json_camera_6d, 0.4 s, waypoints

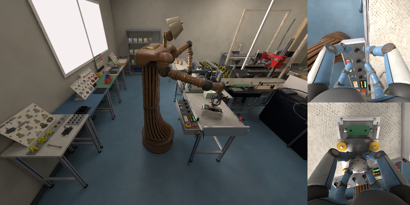R 836 24 1570, -1 82 58, -91 24 -34, 31, tips 0 -27 177, 22 1 177, 1 23 177, -25 0 177. L 549 -239 1912, 0 82 58, 78 -36 51, 66, tips 0 42 179, 43 0 179, 0 -43 179, -43 0 179. Base. Camera 1101, 0 -82 -58
{"right": {"position": [0.836, 0.024, 1.570], "rotation": [0.417, 0.525, -0.742, -0.909, 0.237, -0.344], "gripper": 0.031, "thumb": [0.000, -0.027, 0.177], "index": [0.022, 0.001, 0.177], "middle": [0.001, 0.023, 0.177], "ring": [-0.025, 0.000, 0.177]}, "left": {"position": [0.549, -0.239, 1.912], "rotation": [-0.625, -0.453, 0.636, 0.780, -0.358, 0.513], "gripper": 0.066, "thumb": [0.000, 0.042, 0.179], "index": [0.043, 0.000, 0.179], "middle": [0.000, -0.043, 0.179], "ring": [-0.043, 0.000, 0.179]}, "base": [0.000, 0.000, 0.000]}

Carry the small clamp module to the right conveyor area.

{"right": {"position": [0.835, 0.022, 1.569], "rotation": [0.417, 0.526, -0.741, -0.909, 0.239, -0.342], "gripper": 0.016, "thumb": [0.000, -0.005, 0.164], "index": [-0.011, 0.000, 0.154], "middle": [0.000, -0.011, 0.154], "ring": [0.009, 0.000, 0.154]}, "left": {"position": [0.548, -0.240, 1.912], "rotation": [-0.625, -0.452, 0.637, 0.781, -0.358, 0.512], "gripper": 0.065, "thumb": [0.000, 0.042, 0.179], "index": [0.043, 0.000, 0.179], "middle": [0.000, -0.043, 0.179], "ring": [-0.043, 0.000, 0.179]}, "base": [0.000, 0.000, 0.000]}
